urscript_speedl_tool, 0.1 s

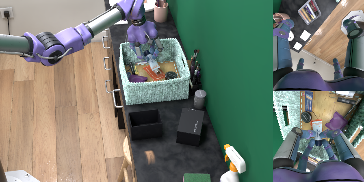R 51 1246 1558, 23 97 0, -88 21 42, 32, tips 0 -25 176, 18 0 175, 2 26 177, -27 -3 177. L -120 1029 1853, 0 100 0, 6 0 -100, 195, tips 0 110 179, 110 0 179, 0 -110 179, -110 0 179. Camera 1367, 0 68 73, 100 0 0

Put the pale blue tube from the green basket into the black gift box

speedl(in_tool([0.075, -0.078, -0.175, -0.13, -0.06, -0.66]), a=5) # right
rq_move(218) # right
set_thumb([0.000, 0.000, 0.000]) # right
set_index([0.000, 0.000, 0.000]) # right
set_middle([0.000, 0.000, 0.000]) # right
set_ring([0.000, 0.000, 0.000]) # right
speedl(in_tool([0.000, 0.000, 0.000, 0.00, 0.00, 0.00]), a=5) # left
rq_move(0) # left
set_thumb([0.000, 0.000, 0.000]) # left
set_index([0.000, 0.000, 0.000]) # left
set_middle([0.000, 0.000, 0.000]) # left
set_ring([0.000, 0.000, 0.000]) # left
